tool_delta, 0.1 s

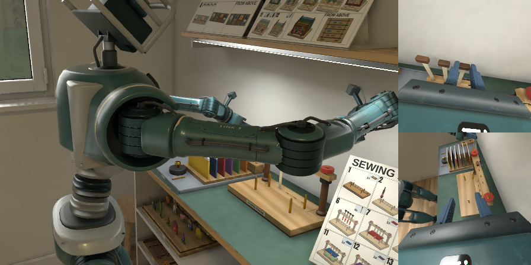R 346 315 971, -37 60 70, 88 -1 47, 47. L 213 432 1459, 78 48 40, 45 1 -89, 25. Base. Camera 615, 1 30 95, 100 -2 0

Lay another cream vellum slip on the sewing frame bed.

R500500500 L512500493500500500475 B500500500
